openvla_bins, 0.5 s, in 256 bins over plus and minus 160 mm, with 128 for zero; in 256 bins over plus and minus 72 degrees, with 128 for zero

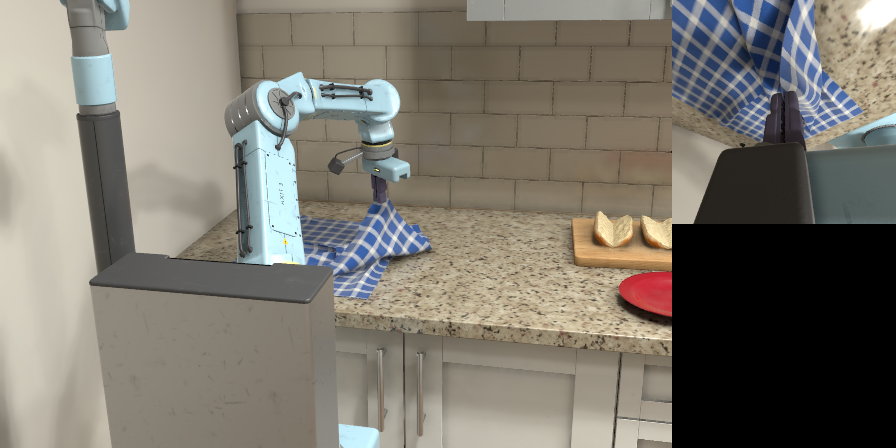R 89 -57 1722, 7 91 41, 60 29 -75, 2. Base. Camera 1541, -3 -95 -32

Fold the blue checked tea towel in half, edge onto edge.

73 98 201 145 132 130 0 128 128 128
